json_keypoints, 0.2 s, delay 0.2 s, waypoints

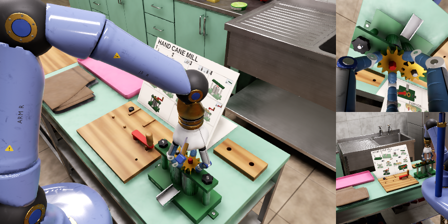R 454 -88 144, 0 0 -100, 1 100 0, 40, tips 0 -27 146, 25 14 145, -24 15 145. Base. Camera 116 -414 720, 49 59 -64, 74 -67 -5
{"arm": {"points": [454.1, -88.3, 263.7, 453.7, -118.3, 143.6, 454.3, -58.1, 143.7], "thumb": [0.0, -27.5, 145.5], "index": [24.8, 14.4, 145.3], "middle": [-23.9, 14.9, 145.5]}, "base": [0.0, 0.0, 0.000]}

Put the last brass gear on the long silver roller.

{"arm": {"points": [454.4, -87.7, 253.3, 454.1, -110.7, 133.4, 453.9, -65.4, 133.2], "thumb": [0.0, -2.7, 134.5], "index": [-4.3, -3.4, 128.3], "middle": [4.7, -3.2, 128.5]}, "base": [0.0, -0.4, -0.001]}
